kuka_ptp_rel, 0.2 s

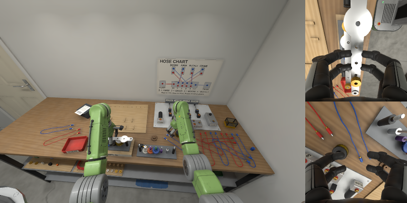R joints -5 23 27 59 124 143 6, 596 -151 90, -1 0 -100, -54 84 1, 48, tips 18 -32 131, 18 32 131, -18 32 131, -18 -32 131. L joints 10 -17 80 54 109 160 99, 483 271 158, 0 0 -100, -100 -1 0, 18, tips 18 18 129, 18 -16 130, -18 -16 130, -18 17 130. Torso joints 780. Base. Camera 120 4 778, 77 3 -63, 3 -100 0

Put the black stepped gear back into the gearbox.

R: PTP_REL {A1 3.19, A2 7.30, A3 -7.51, A4 -3.17, A5 5.04, A6 -6.62, A7 13.68}
R: GRIP(47.9)
L: PTP_REL {A1 0.02, A2 -0.12, A3 0.10, A4 0.04, A5 -0.01, A6 0.02, A7 -0.04}
L: GRIP(2.8)
